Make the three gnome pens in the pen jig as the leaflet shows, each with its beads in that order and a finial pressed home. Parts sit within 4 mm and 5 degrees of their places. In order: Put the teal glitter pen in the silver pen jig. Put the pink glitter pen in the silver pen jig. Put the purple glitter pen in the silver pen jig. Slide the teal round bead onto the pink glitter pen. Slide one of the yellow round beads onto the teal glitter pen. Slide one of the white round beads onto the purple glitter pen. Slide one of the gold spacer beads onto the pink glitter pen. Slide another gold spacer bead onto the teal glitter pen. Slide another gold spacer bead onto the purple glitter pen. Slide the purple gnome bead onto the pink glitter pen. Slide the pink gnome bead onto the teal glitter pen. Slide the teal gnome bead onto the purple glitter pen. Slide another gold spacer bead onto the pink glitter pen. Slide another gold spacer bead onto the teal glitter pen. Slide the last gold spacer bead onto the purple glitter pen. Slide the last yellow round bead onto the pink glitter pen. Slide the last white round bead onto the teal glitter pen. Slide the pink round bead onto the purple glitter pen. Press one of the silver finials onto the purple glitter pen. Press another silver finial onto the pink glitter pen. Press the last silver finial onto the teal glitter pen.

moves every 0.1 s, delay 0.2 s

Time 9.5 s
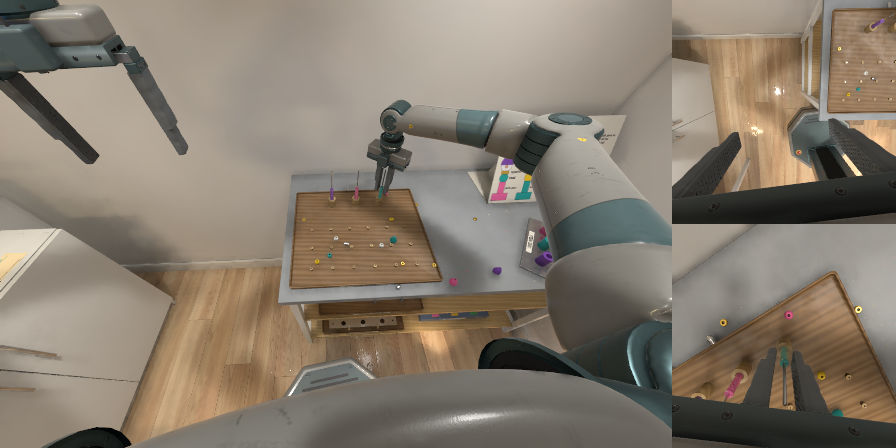C551 R539642399500600500580500440023e600559341 L416555329500600500598500518128e353518280

hold
R501498499
R500493499
R500486499
R499476499
R500469499
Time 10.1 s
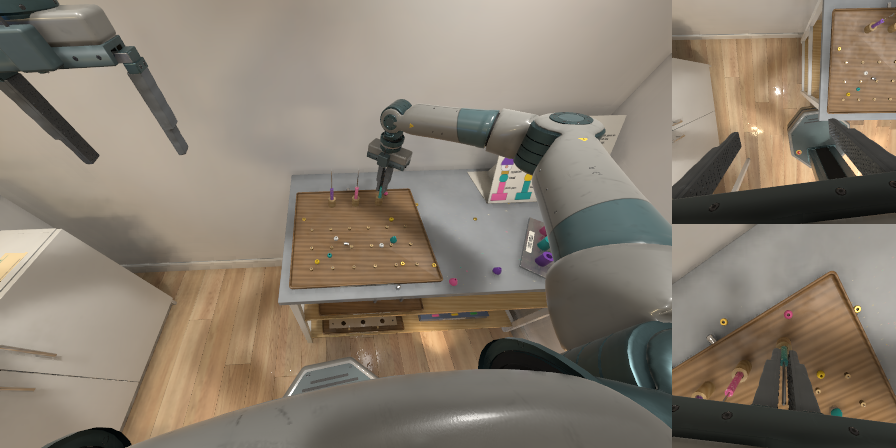C551 R539640398500600500580499440010e601558341 L416555329500600500598500518128e353518280

R500470499
R500477498
R500487499
hold
R500498499
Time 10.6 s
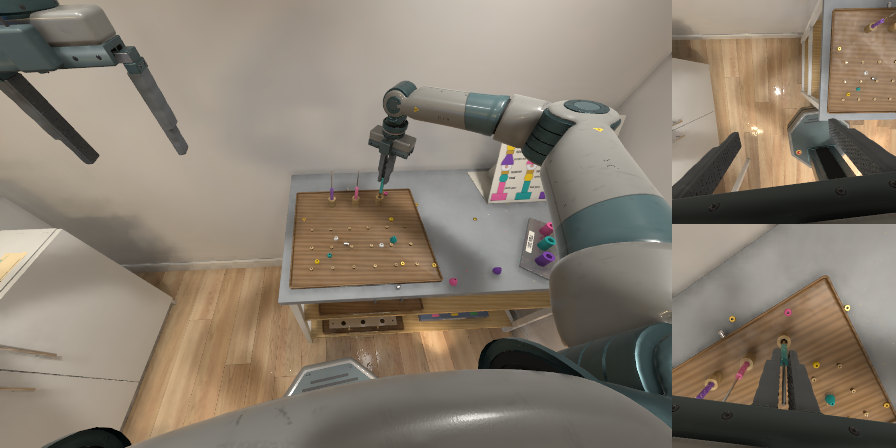C551 R539629398500600500580500440010e601553341 L416555329500600500598500518128e353518280

hold
hold
R508499496
R518499492
R536498485
R550498479
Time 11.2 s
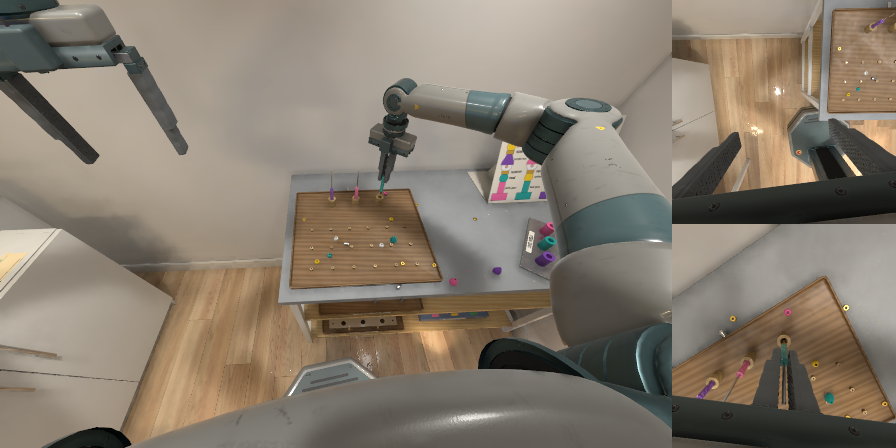C551 R540629398501600500580499440010e604553340 L416555329500600500598500518128e353518280

R559497475
R561497474
R561497475e545497465
R562497476e542496464
R562497476e539496463
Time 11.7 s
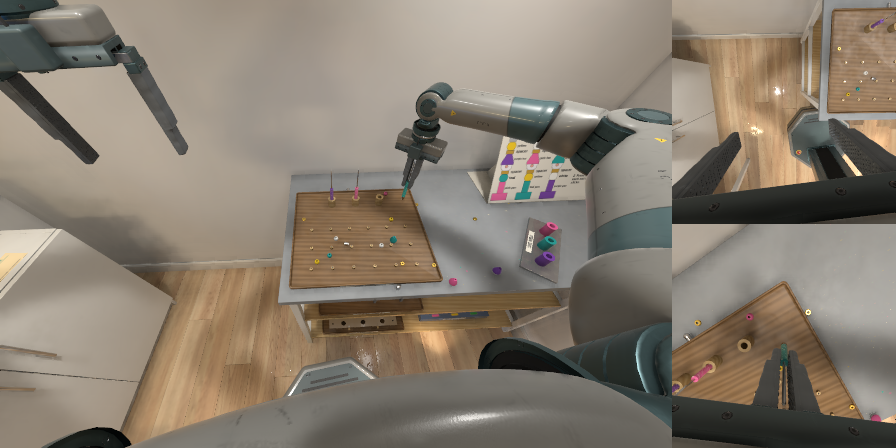C551 R563628389500600500580500440010e625552326 L416555329500600500598500518128e353518280

R561496477
R561497476
R561498476
R562499475500500500500
R563498474
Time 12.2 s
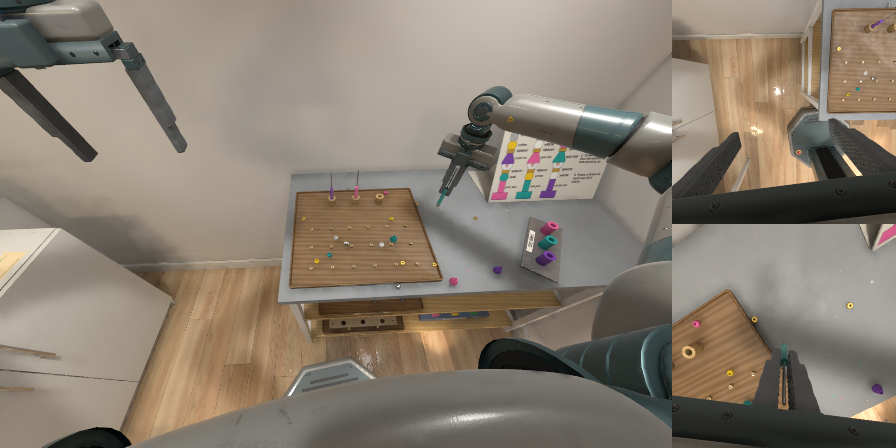C551 R591626378500600500580500440010e642550307 L416554329500600500598500518128e353517281

R563498474
R563497474
R562497474
R562497475
R562496475
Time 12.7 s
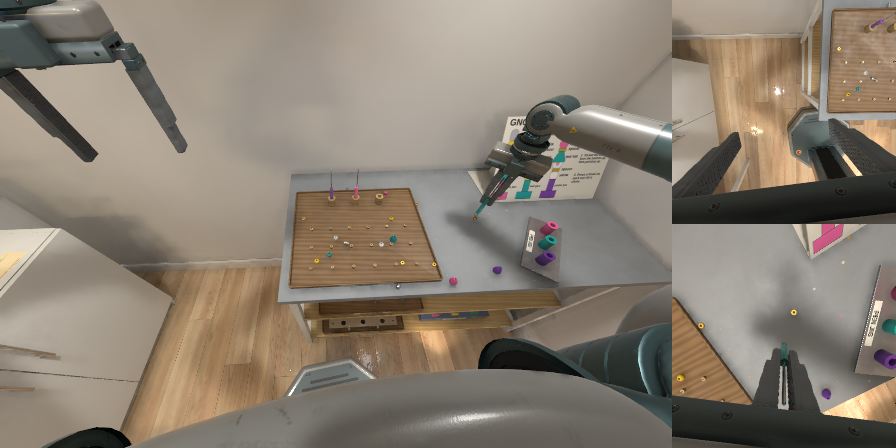C551 R620626367499600500580500440010e654551286 L416554329500600500598500518128e353517281

R562496474
R561496474
R561498474
R559498474
R555498475
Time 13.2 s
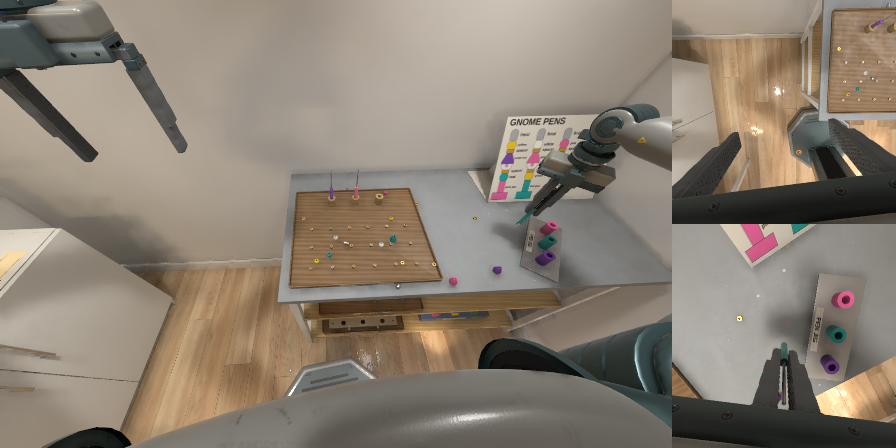C551 R648625356499600500580501440010e659550270 L416554329500600500598500518128e353517281

R541503481
R525508489
R510507495
R503503498
hold
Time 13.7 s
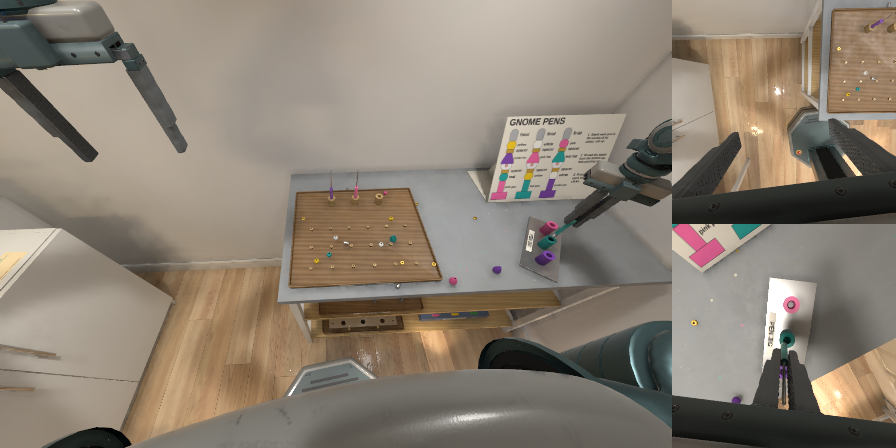C551 R668627348499600500580500440010e661550264 L416554329500600500598500518128e353517281

hold
hold
hold
hold
R498498499
hold
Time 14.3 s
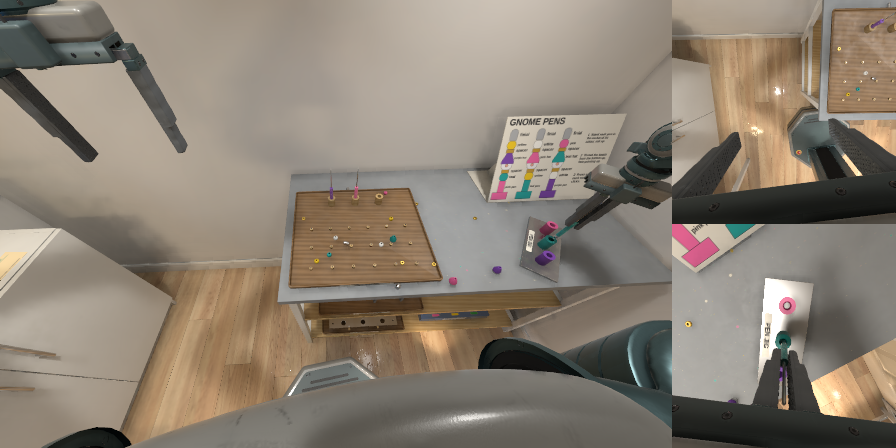C551 R668628348500600500580500440010e661550263 L416554329500600500598500518128e353517281

R498498499
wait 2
R499501500
R500504501
R500508501
R500512500
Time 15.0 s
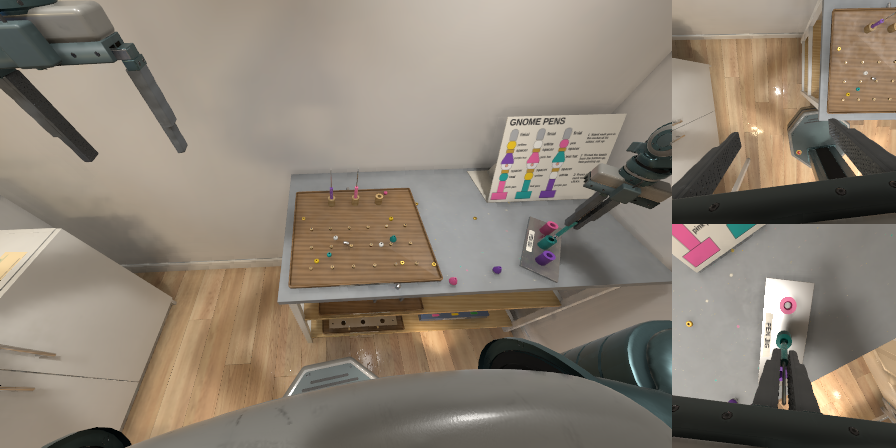C551 R668628348500600500580500440010e661550264 L416554329500600500598500518128e353517281

R500519499
R500524498
R499521498
R500515499
hold
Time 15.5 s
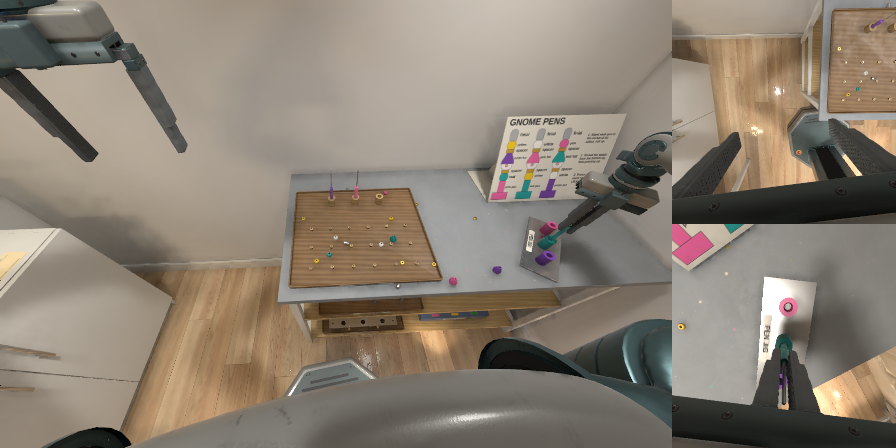C551 R668637348499600500580500440011e660551265 L416554329500600500598500518128e353517281

R500502499
hold
hold
R500499499500500500528
hold
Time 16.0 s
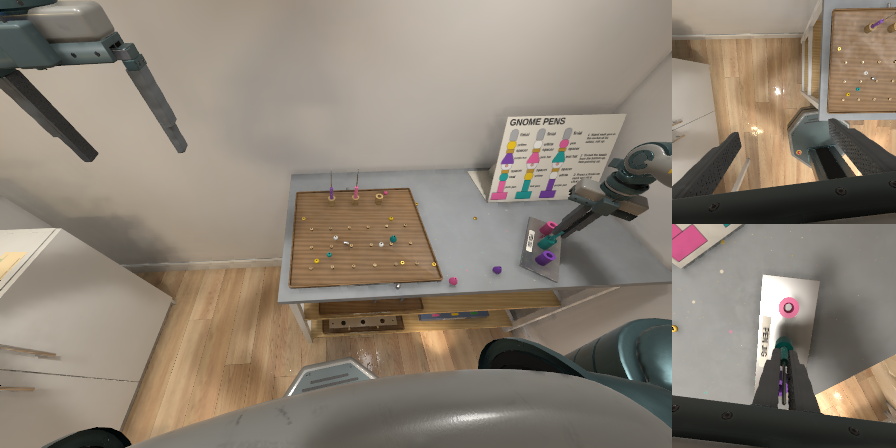C551 R668639348500600500580500440011e660551266 L416554329500600500598500518128e353517281

R499499500
hold
R496497495
R491495488
R480491482e503501482 Le501499501
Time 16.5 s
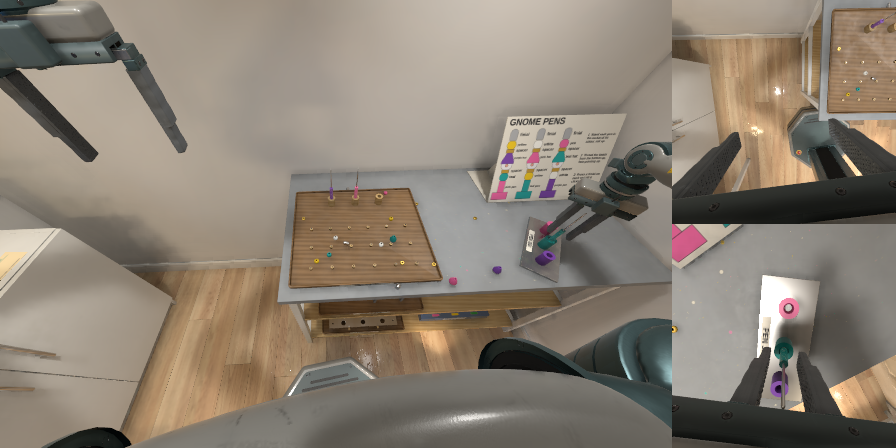C551 R668639348500600500580500440039e660551266 L416554329500600500598500518128e353517281

R465486481
R450483489500501500500
R441483503
R438483516500501500500
R437483523
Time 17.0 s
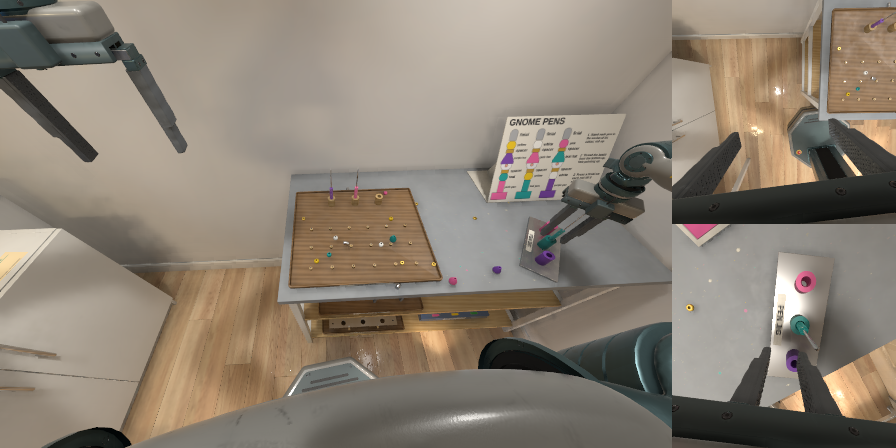C551 R652634344500600500580500440039e661551261 L416554329500600500598500518128e353517281

R437483524500501501500
R437483525
R437483525500501501506
R438482525500501500500
R438482524e481496549 Le501501502
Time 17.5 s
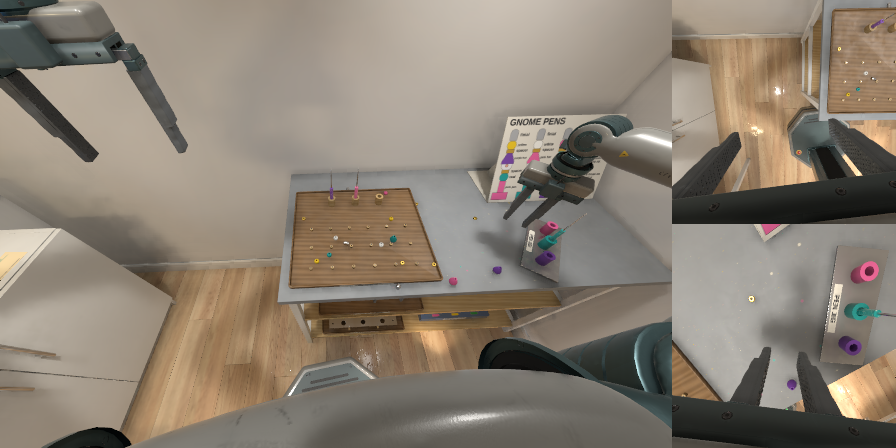C551 R624627355500600500579500439045e657551277 L416554329500600500598500518128e353517281

R438482523500501500500e478494550
R438483523e475494550
R439484523500501501500e472495550
R439485523500501501500e469495550
R438485523e465494550
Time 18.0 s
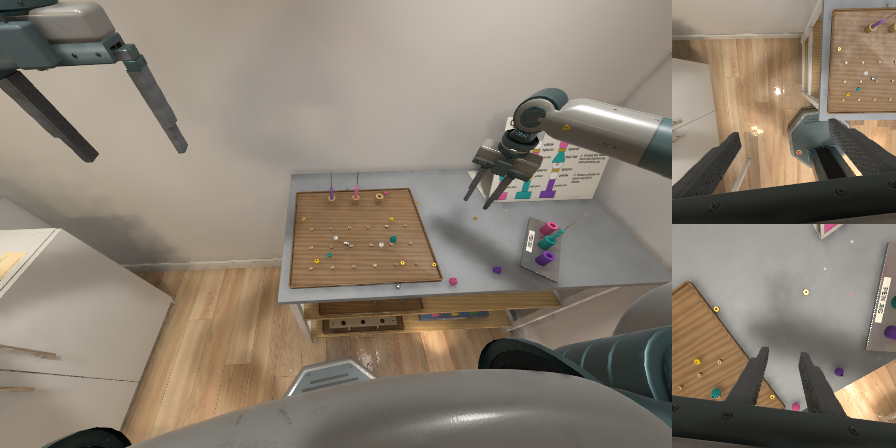C551 R596620366501600500578499437045e648549298 L416554329500600500598500518128e353517281

R437485522500501500500e462492549
R437484522
R438483522500501500500
R437483523501501501500
R438484523501501501500
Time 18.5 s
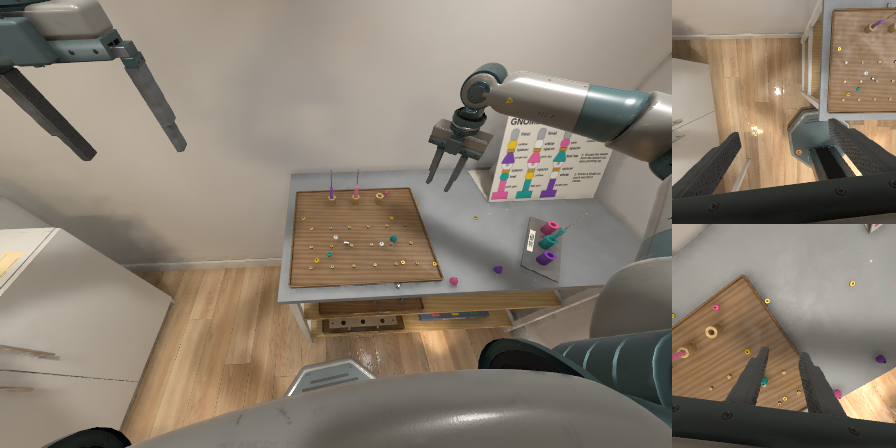C551 R568612377501600499577499436045e631545320 L416553329500600500598500518128e353517280

R438485522
R439485522500501500500
R439484521
R439484521501502500500
R441486520e445490525
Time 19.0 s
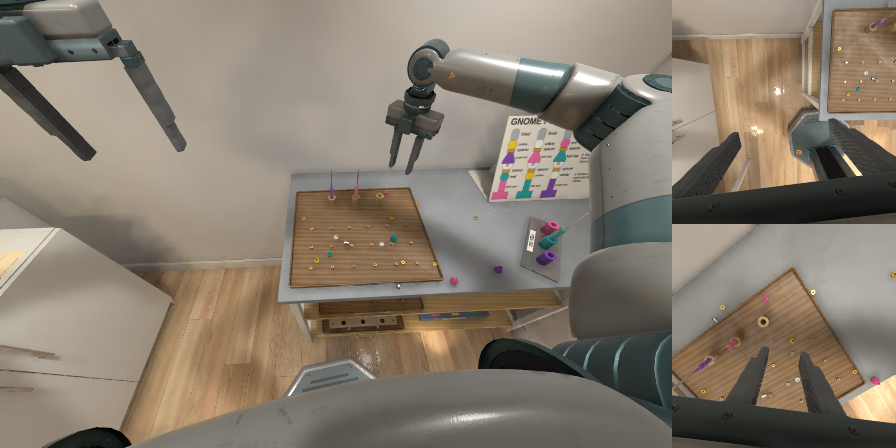C551 R541605388500600499576499435045e608541337 L416553329500600500598500518128e353517280

R448495519
R457508516
R469523512
R482534507
R493541503
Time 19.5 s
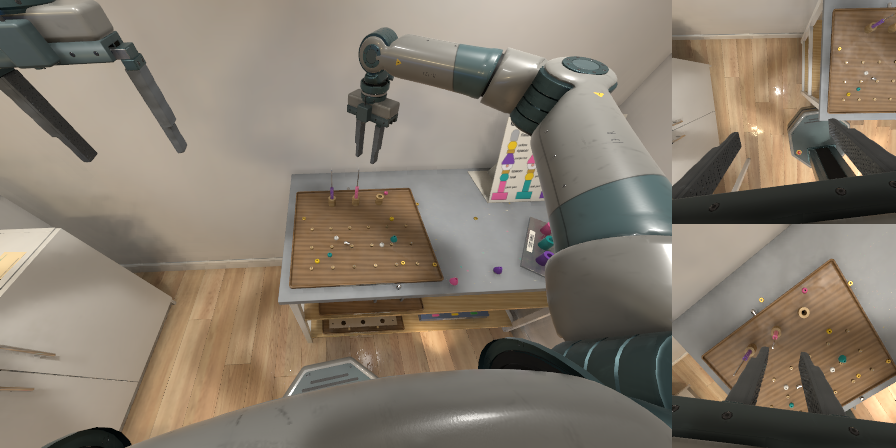C551 R518606396501600499575499434045e587541346 L416554329500600500598500518128e354517280

R499544500
R502546498
R501546497
R501542498
R501534499
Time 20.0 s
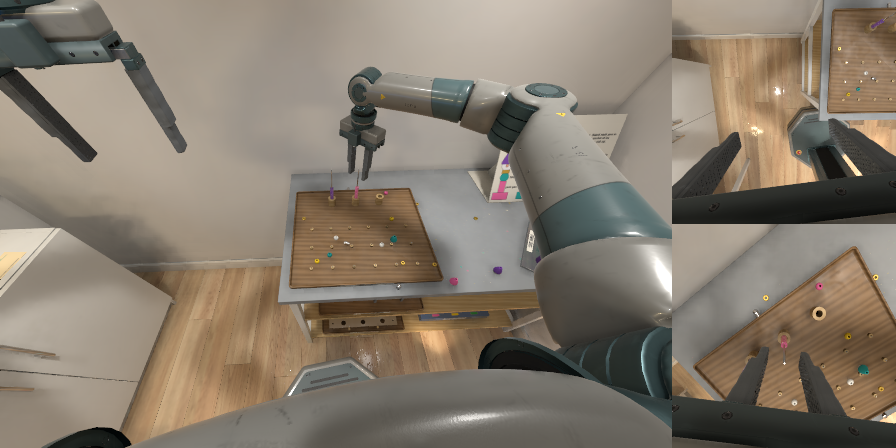C551 R516627397500600500575500434045e585552347 L416554329500600500598500518128e353517280

R501522500
hold
hold
R501499499
hold
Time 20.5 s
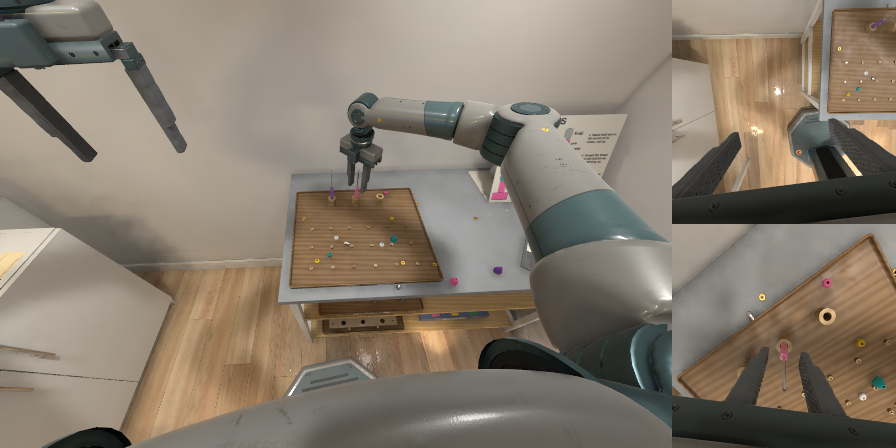C551 R517636397500600500575500434045e585557347 L416554329500600500598500518128e353517280

hold
hold
hold
R502499499
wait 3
R500503499500501500478
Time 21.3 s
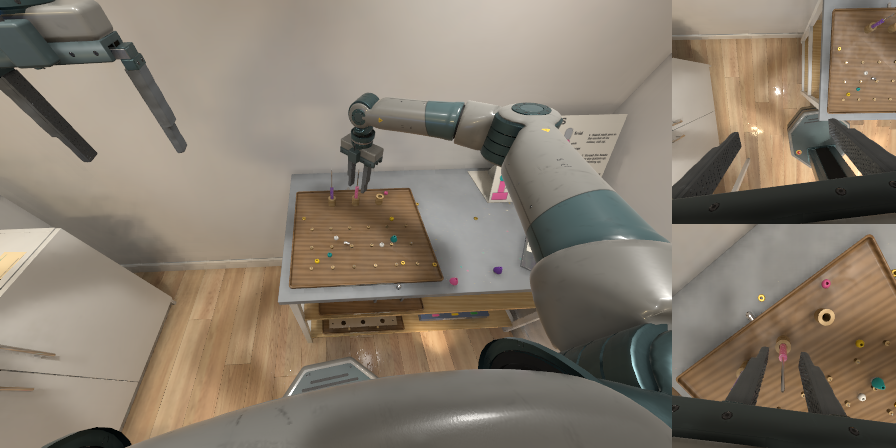C551 R517637397500600500575500434045e585557347 L416554329500600500598500518128e353517280

R499507499
R499510499500500500500
R499509499
hold
R500502499
hold
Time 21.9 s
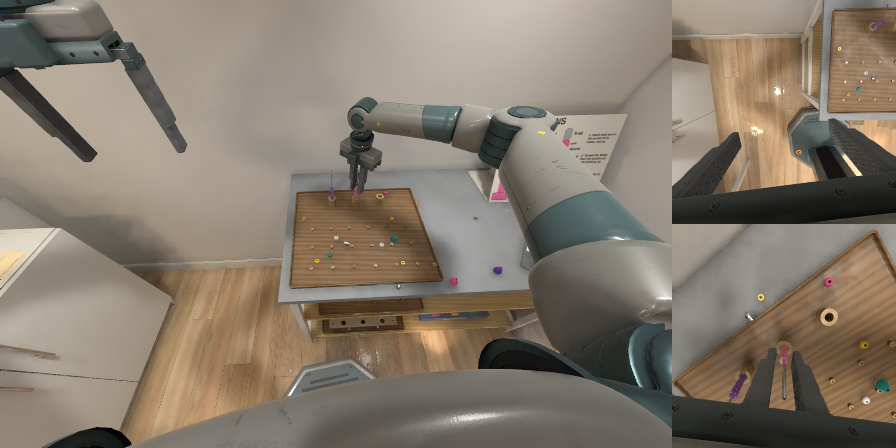C551 R517640397500600500575500434023e584559347 L416554329500600500598500518128e353517280

R501499499500500500478
R501499499
hold
hold
R500496499
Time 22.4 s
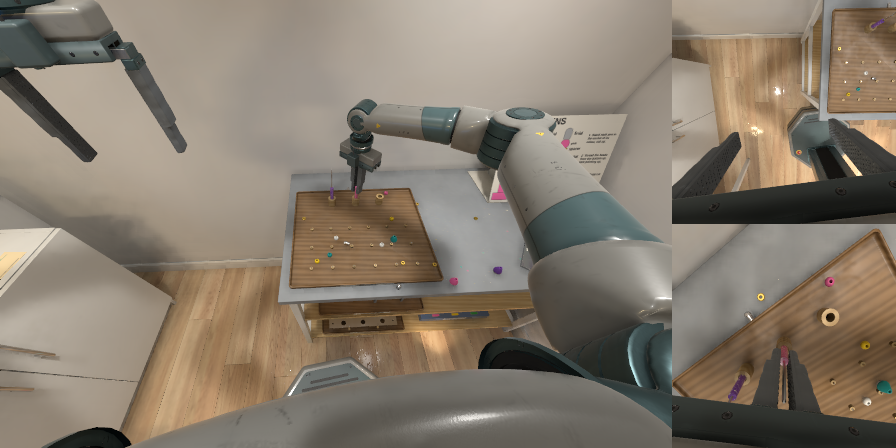C551 R517640397500600500575500434010e584559347 L416554329500600500598500518128e353517280

R500491499
R501481499
R502472499
R502468499
R501473499
R500482498
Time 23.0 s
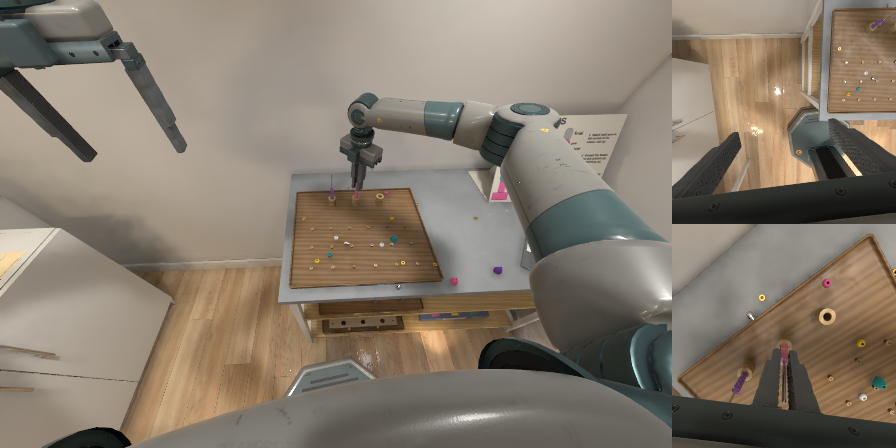C551 R517633397500600500575500434010e585555347 L416554329500600500598500518128e353517280

R500491499
hold
hold
R509499498
R519498496
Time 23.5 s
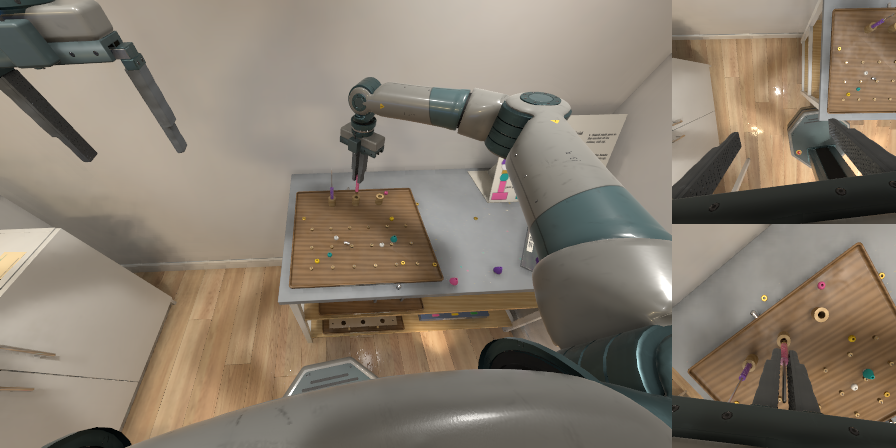C551 R517628397500600500575500434010e585553347 L416554329500600500598500518128e353517280

R537498492500501500500e530497490
R552497488e543497484
R562497486e552496478
R566499485500501501500
R567499486
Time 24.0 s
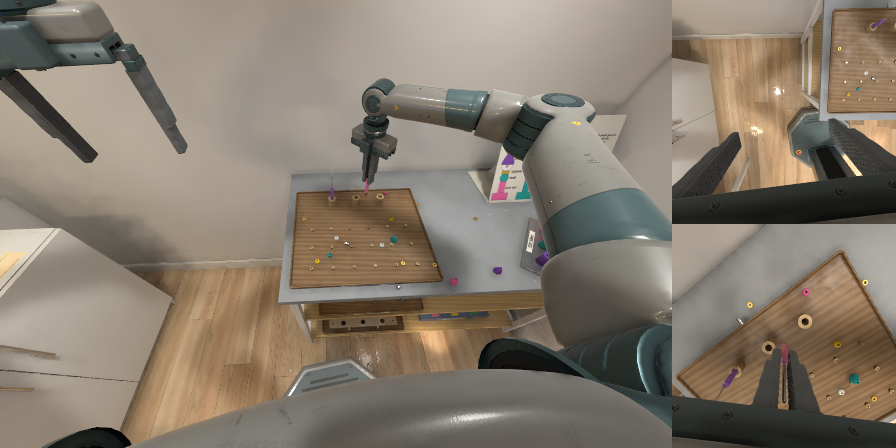C551 R531628394500600500574500433010e601552341 L416555329500600500598500518128e353517280

R567498487499501500500
R567498486499501499500
R567498484
R567498483500502499500
R566498483e539497464
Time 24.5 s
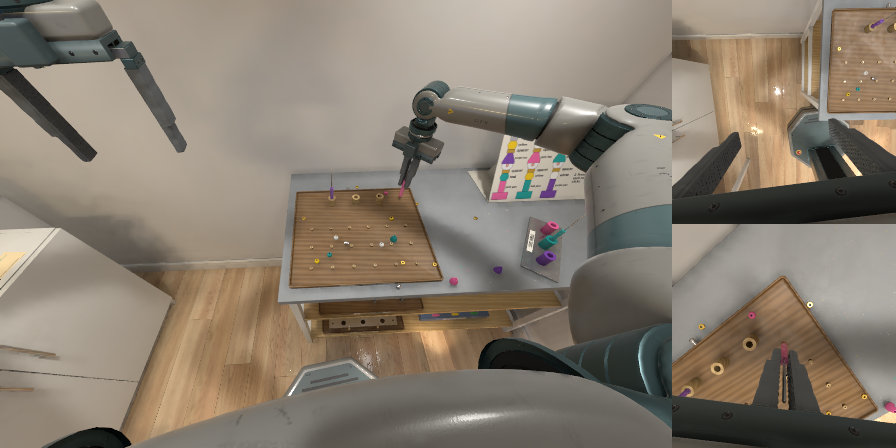C551 R561627388500600500573500432010e624551327 L416554329500600500598500518128e353517280

R566499483
R565499484499501500500
R565498484
R565497485500501500500
R565496484
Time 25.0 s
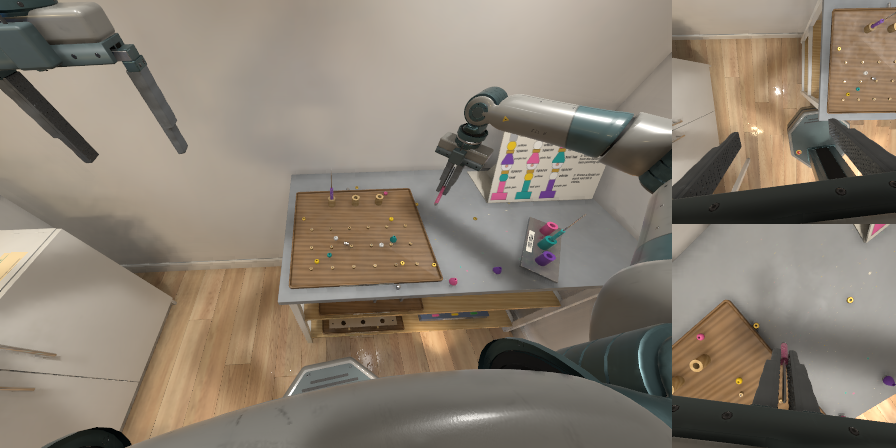C551 R591627381500600500572500431010e640551310 L416554329500600500598500518128e353517281

R566496484500501499500
R566496485500501499500
R565497486500502499500
R565497486
R565497486
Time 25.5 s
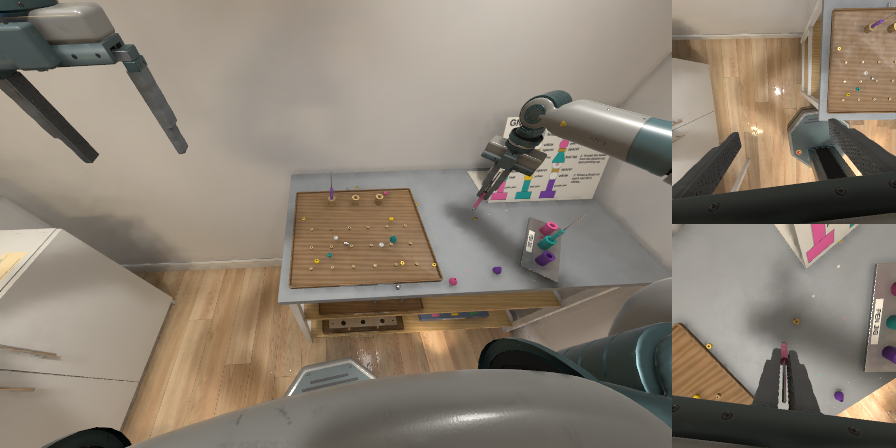C551 R624626374499600500571500430010e650551294 L416554329500600500598500518128e353517281

R566497485500501499500
R566498485
R565499484500501499500
R565499484
R563497484501501499500
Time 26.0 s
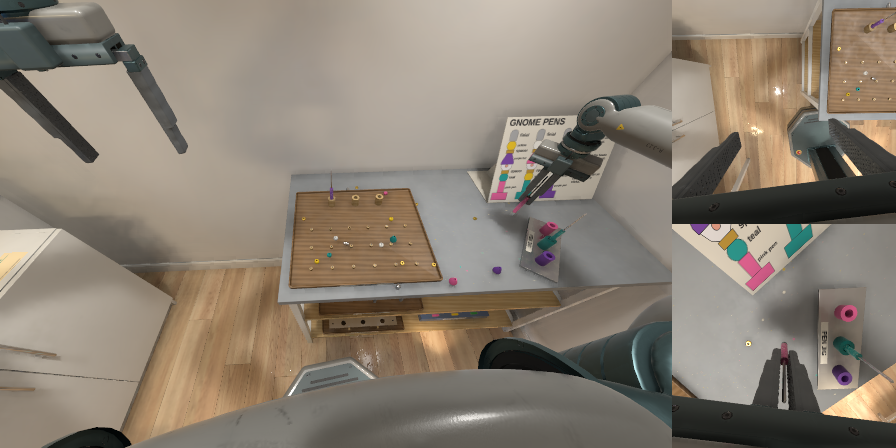C551 R651626369499600499570500429010e655551283 L416554329500600500598500518128e353517281

R560496485
R544502488500501499500
R526508492500501499500
R511508496
R503504499
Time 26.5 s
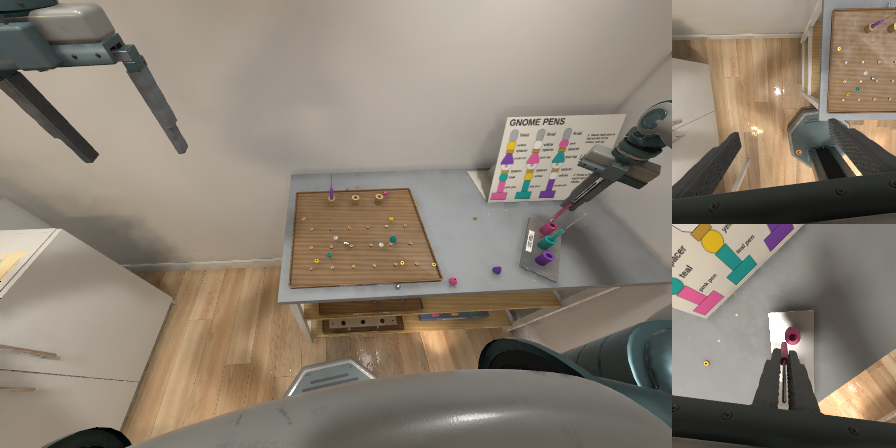C551 R676626363499600500569500427010e656552280 L416554329500600500598500518128e352517281

hold
hold
hold
hold
hold
R497498499
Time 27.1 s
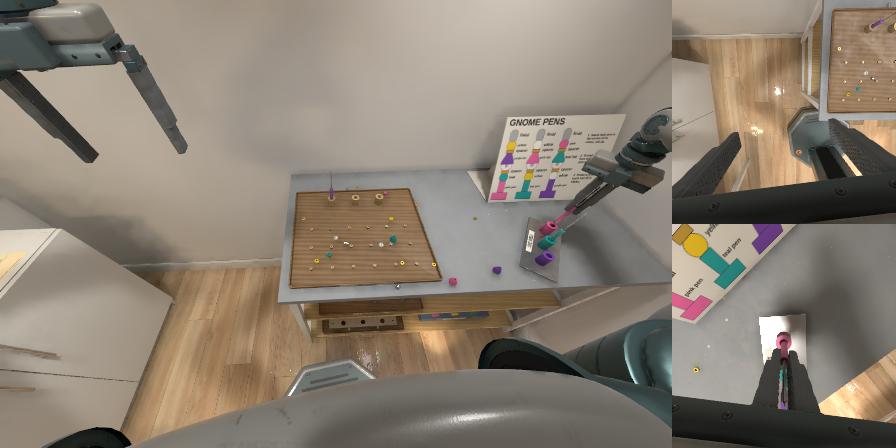C551 R678628362500600500569500427010e656552280 L416554329500600500598500518128e353517281

hold
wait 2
R500500499
R500503499
R500507500
R499510500
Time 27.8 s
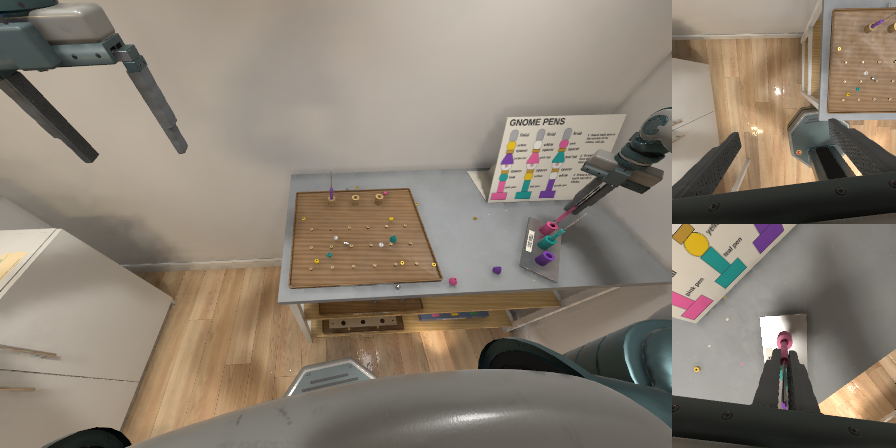C551 R678629362500600500569500427010e656552280 L416554329500600500598500518128e353517281

R498517500
R498522500
R499521500
R499515500
R499508500
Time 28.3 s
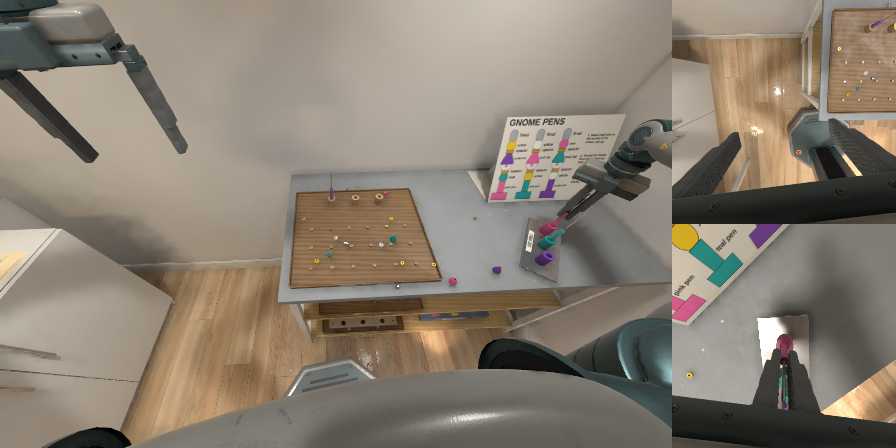C551 R678637363500600500569500427011e655554282 L416554329500600500598500518128e353517281

hold
hold
hold
hold
R499499500501500500528
hold
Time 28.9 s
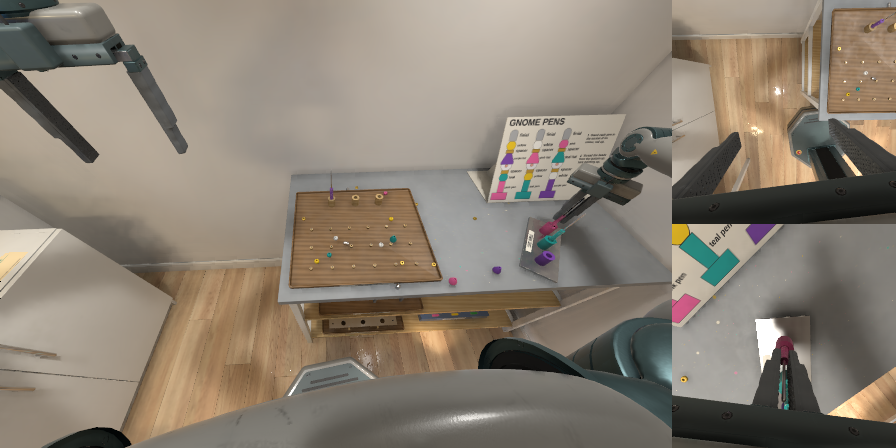C551 R678639363500600499569499427011e655554283 L416554329500600500598500518128e353517281

hold
hold
R496497495
R491496490
R477493489
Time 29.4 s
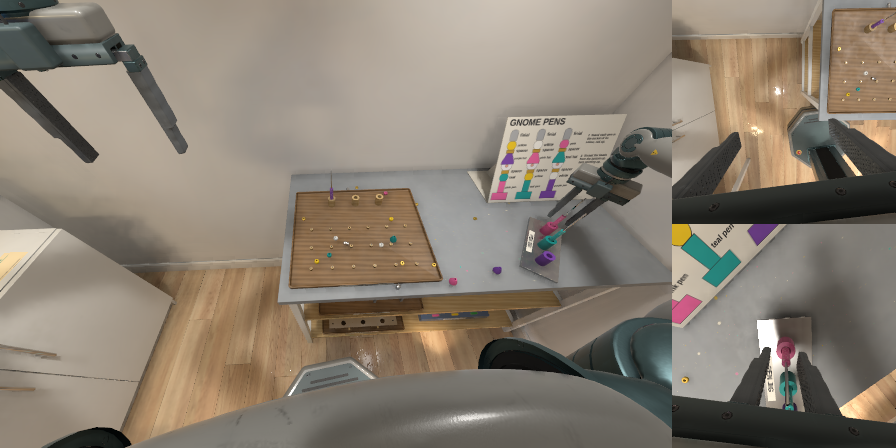C551 R677640363500600500569500427039e655554282 L416554329500600500598500518128e353517281

R459489494
R444485501
R437484507
R435485511
R434486512
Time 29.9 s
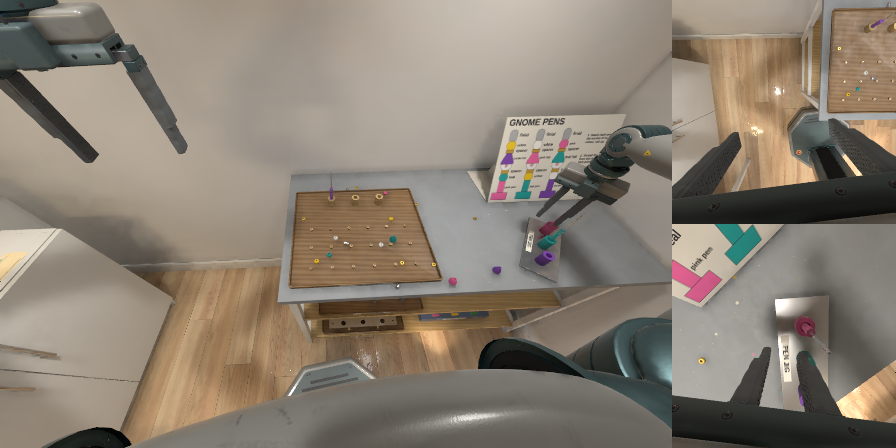C551 R657635362501600500568500427039e657553277 L416554329500600500598500518128e353517281

R435486512
R436485512
R436485512500500501506
R435485512e487498531
R435486511
